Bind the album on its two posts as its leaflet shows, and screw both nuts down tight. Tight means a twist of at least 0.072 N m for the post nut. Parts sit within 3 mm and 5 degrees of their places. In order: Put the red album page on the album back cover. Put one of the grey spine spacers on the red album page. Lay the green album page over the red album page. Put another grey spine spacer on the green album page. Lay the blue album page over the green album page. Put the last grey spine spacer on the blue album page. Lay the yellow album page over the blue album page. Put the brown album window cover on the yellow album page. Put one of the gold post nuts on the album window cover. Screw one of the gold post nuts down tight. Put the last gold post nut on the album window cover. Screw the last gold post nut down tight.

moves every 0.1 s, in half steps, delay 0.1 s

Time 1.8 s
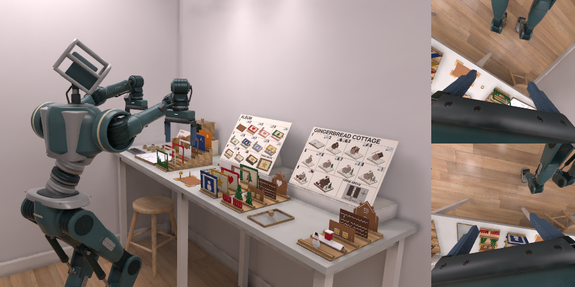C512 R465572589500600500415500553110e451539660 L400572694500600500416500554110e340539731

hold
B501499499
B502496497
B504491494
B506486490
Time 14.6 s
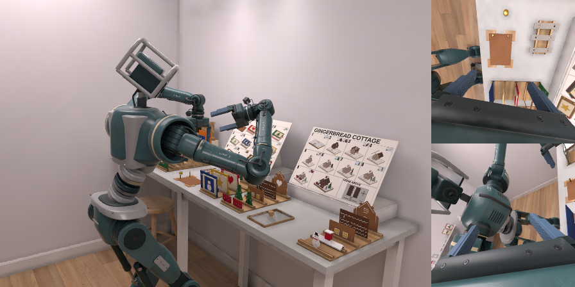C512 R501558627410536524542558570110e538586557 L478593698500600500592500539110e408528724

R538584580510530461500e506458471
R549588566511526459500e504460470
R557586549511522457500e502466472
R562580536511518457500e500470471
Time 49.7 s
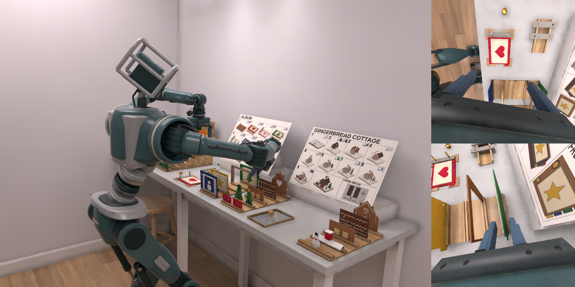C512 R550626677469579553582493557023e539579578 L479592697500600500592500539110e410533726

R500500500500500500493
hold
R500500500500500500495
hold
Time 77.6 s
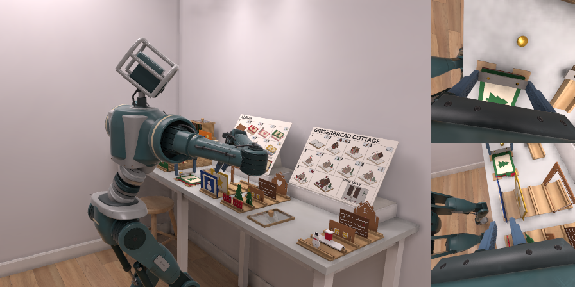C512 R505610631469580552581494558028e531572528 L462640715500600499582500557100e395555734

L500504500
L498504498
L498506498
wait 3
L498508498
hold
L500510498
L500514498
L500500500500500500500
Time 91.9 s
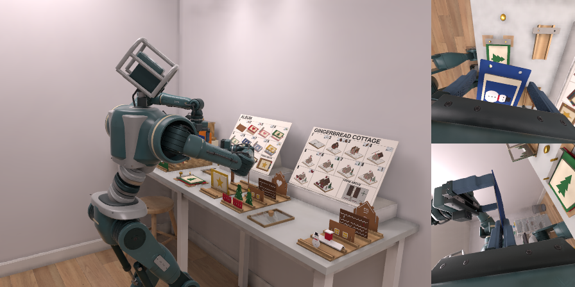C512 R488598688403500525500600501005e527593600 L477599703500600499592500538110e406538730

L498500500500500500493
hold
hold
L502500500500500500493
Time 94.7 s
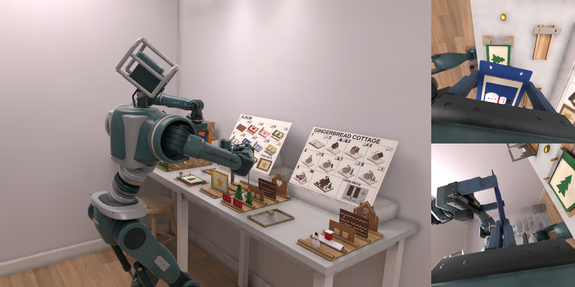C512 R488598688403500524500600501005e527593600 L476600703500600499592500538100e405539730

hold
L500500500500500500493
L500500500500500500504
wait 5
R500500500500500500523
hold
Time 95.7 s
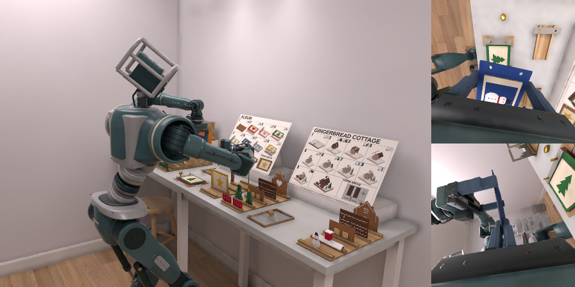C512 R488598688403500524500600501008e527593600 L476600703500600499592500538099e405539730

hold
hold
hold
hold
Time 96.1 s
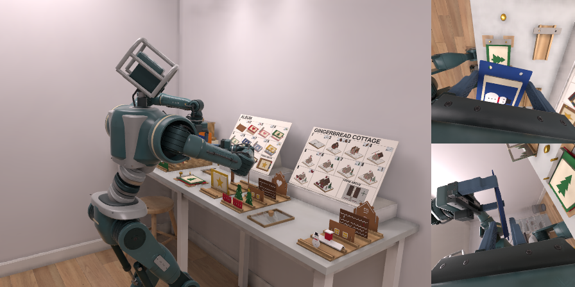C512 R488598688403500524500600501028e527593600 L476600703500600500592500538099e406539730

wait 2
R509500498
R519500498
R529500496
R536500493
R547502490
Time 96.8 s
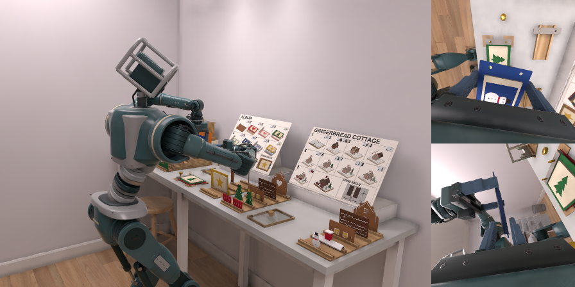C512 R493598687403500524500600501028e528592600 L476600703500600500592500538099e406539730

R554502487500500498500
R549502482503498495500
R540504476506498489500 L500502500
R525508471510498480500 L496510501500498500500
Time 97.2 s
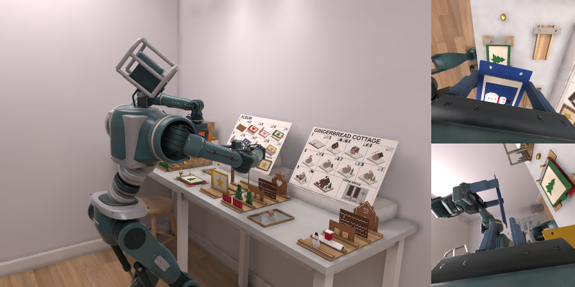C512 R503598683403502524503600502028e529590600 L476600703500600500592500538099e406539730

R511512468514496474500 L491520504500496500500
R505512466516496473500 L488534508500494500500
R508510465516496471500 L483546511500492500500
R511508466516496471500 L479556512500488500500e484518507
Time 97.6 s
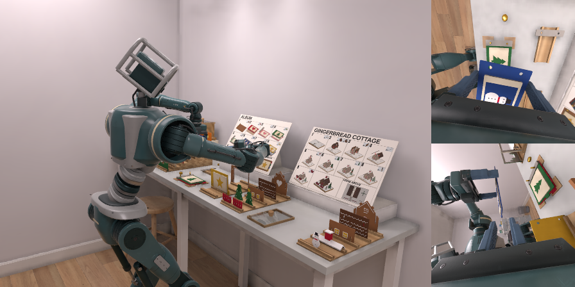C512 R506600677404516523519598512028e532588594 L475604704500600500591500541099e404541731

R511508468516498471500 L477562513500486500500e482518506
R509510469516496471500 L474566515500486500500
R509510469516496471500 L474566517500488500500
R511508470516496471500e515478458 L476564517500488500500
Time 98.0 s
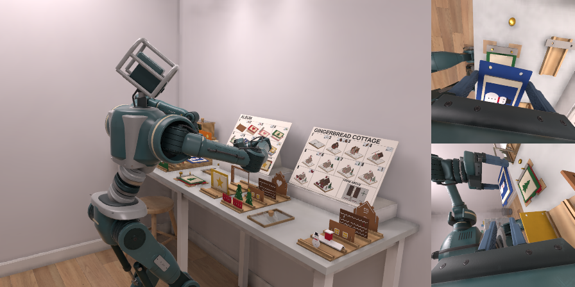C512 R508602669410536524542587526028e537584582 L469619708500600500586500551099e399547733

R511508470516496471500 L481558514500490500500
R510508472516498471500 L486546509500492500500
R510510473516498471500 L492536507
R512510472516496471500 L497528503
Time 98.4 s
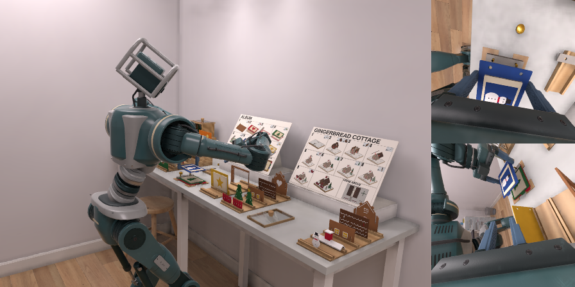C512 R510604663420552528559572537028e540580572 L465631711500600499583500556099e397552734

R513510470516496471500 L498524500
R511510468516496471500 L500520500
R511508468516496471500 L500518500
R513506470516496471500 L500512500
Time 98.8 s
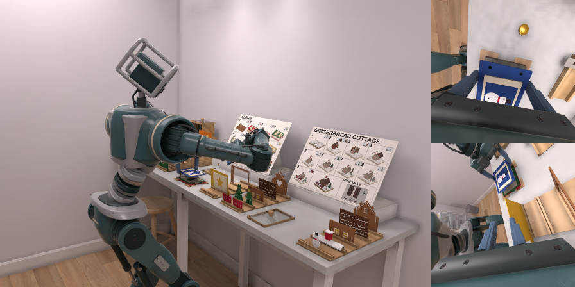C512 R512606656432566533572551546028e540578562 L465636711500600499583500556099e398554734

R515504470516498471500 L500510502
R515506470516498471500
R513510470516496471500
R511512468515496470500
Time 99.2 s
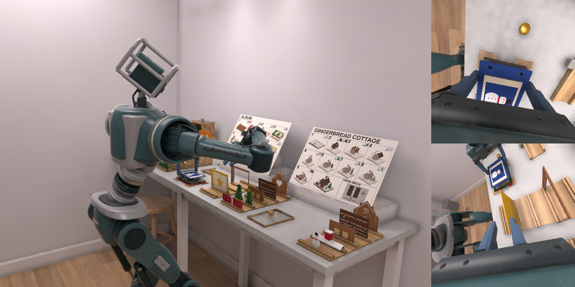C512 R515608649447575541580527553028e539576551 L465638711500600499583500556099e399555734

R513510468514496472500
R512506472513496476500
R509502477512498480500
R505500485509498486500
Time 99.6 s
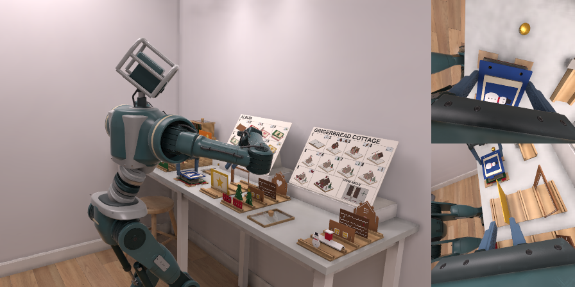C512 R518610643462579548582505557028e536575540 L465638711500600499583500556099e399555734

R504500489506498489500
hold
hold
hold
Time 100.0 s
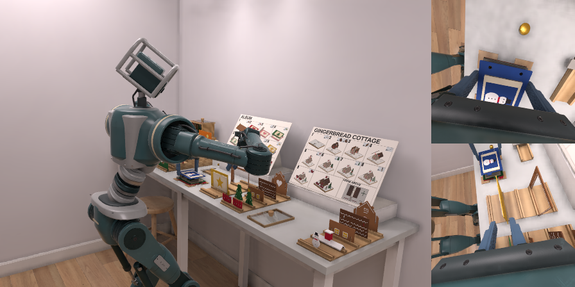C512 R518610641467579551582497558028e535574538 L465638711500600499583500556099e399555734

L500500498
L501502496
L501504496
hold
L500502498
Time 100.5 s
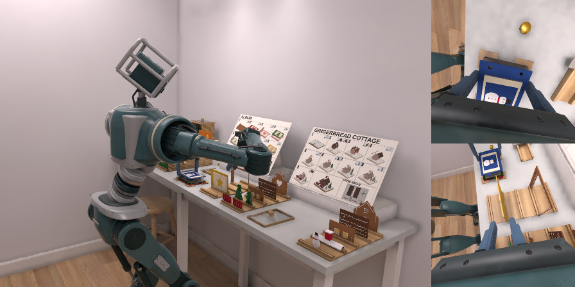C512 R518610641467579551582497558028e535574538 L465639710500600499583500556099e399555734

L500504498
L500506498
L500506500
L500506500
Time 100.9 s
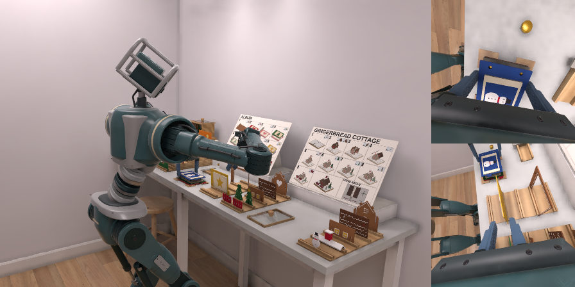C512 R518610641467579551582497558028e535574538 L465639710500600500583500556099e400555734

L502508500500500500500
L502506500
L500504500
hold
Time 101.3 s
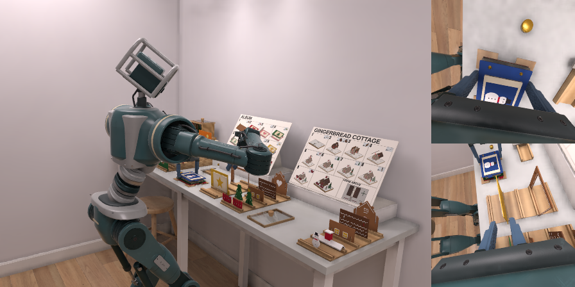C512 R518610641467579551582497558028e535574538 L465641710500600500583500556099e400556734

L500502498
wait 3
L500500500
hold
L500502500
L500504500
hold
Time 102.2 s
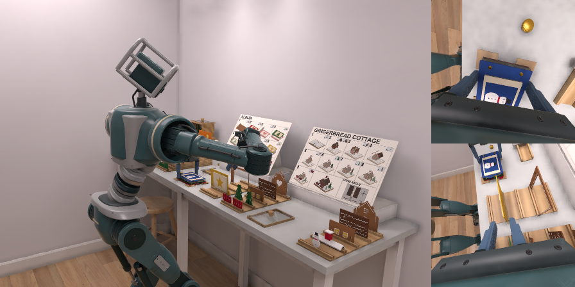C512 R518610641467579551582497558028e535574538 L465641710500600500583500556099e400556734

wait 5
L500502500
hold
hold
hold
hold
L498502502
hold
hold
L500502500
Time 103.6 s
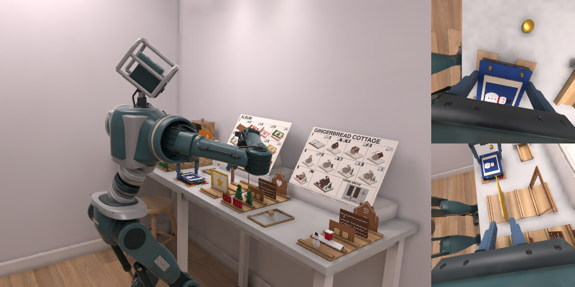C512 R518610641467579551582498558028e535574538 L465641710500600500583500556099e400556734

hold
L500502500
L500502500
hold
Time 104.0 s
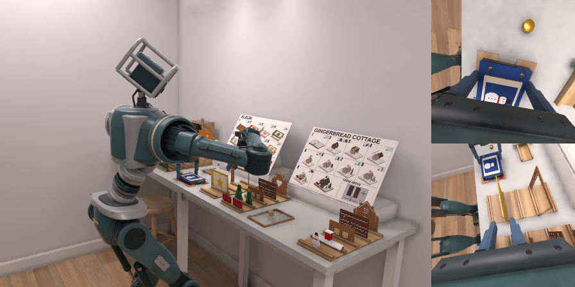C512 R518610641467579551582497558028e535574538 L465642710500600500583500556099e400556734

L500502502
hold
L498504500
hold
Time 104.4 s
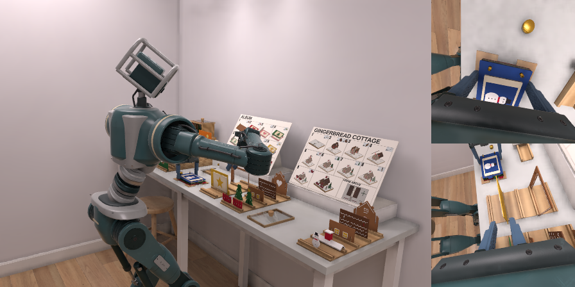C512 R518610641467579551582497558028e535574538 L465643711500600500583500556099e400557734

L500502500
L500502500
hold
L500500500
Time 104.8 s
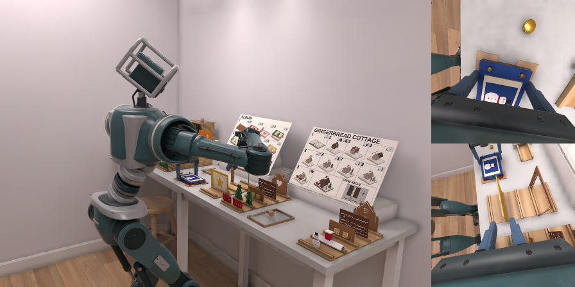C512 R518610641467579551582497558028e535574538 L465643710500600500583500556099e400557734

hold
hold
L500500500500500500514
hold
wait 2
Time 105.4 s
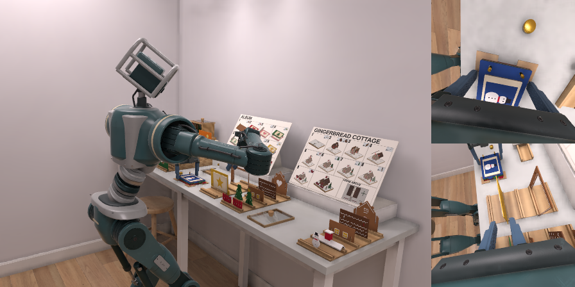C512 R518610641467579551582497558028e535574538 L465643711500600500583500556110e400557734

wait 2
L500492500
L500486500
L500478500
L500474500
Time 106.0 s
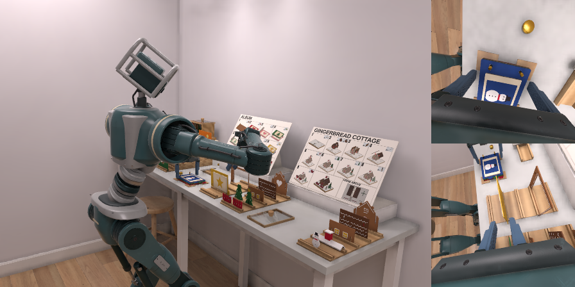C512 R518610641467579551582497558028e535574538 L465640710500600500583500556110e399556734

L505472507
L511472515
L522480531
L533490546
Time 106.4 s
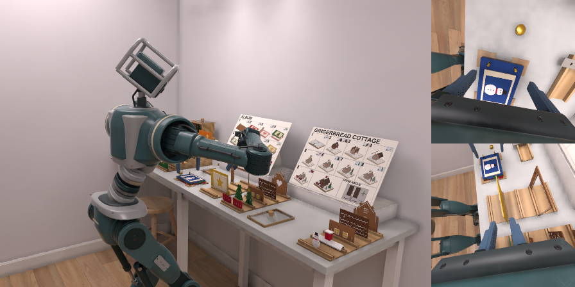C512 R518610641467579551582497558028e535574538 L466635713500600500583500556110e398554734

L541496556
L545498559
L545500559e536500495
L543502558
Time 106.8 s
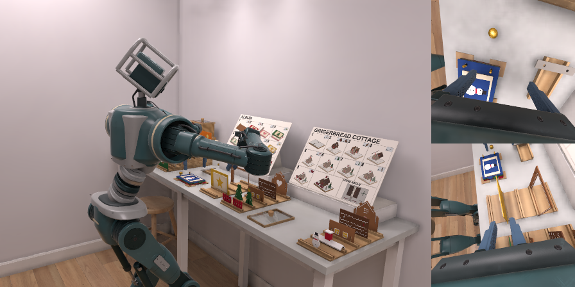C512 R518610641467579551582497558028e535574538 L477634726500600499583501556110e406555733

L541500558
L539500555
L541502556
L542504552
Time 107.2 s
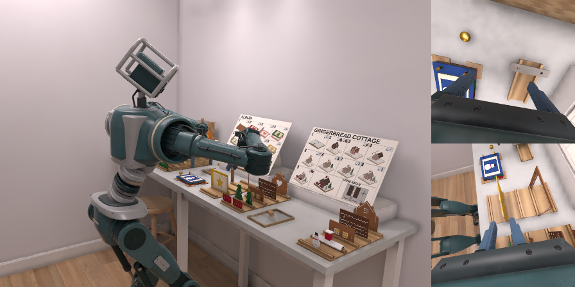C512 R518610641467579551582497558028e535574538 L486634739500600499583501556110e414557732

L534508544
L523512536
L516514528
L510516519
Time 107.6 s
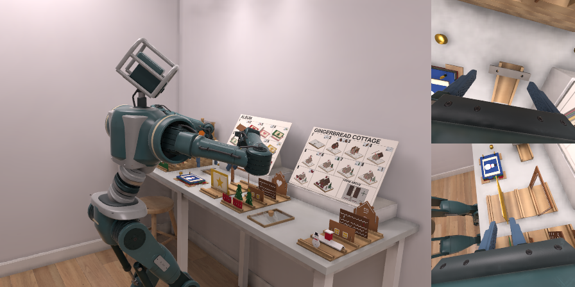C512 R518610641467579551582497558028e535574538 L491636746500600499583501556110e420559730

L507512514
L506508511
hold
hold
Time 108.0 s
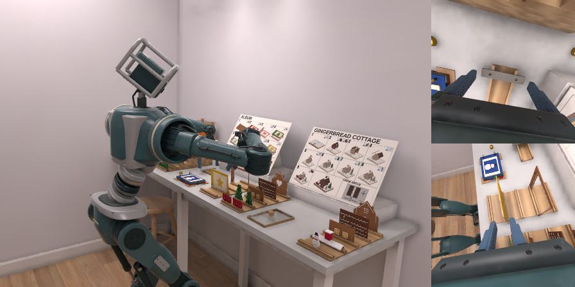C512 R518610641467579551582497558028e535574538 L493638749500600499583501556110e423562729

hold
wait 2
L500504500502500500500
L502508500
L502516498
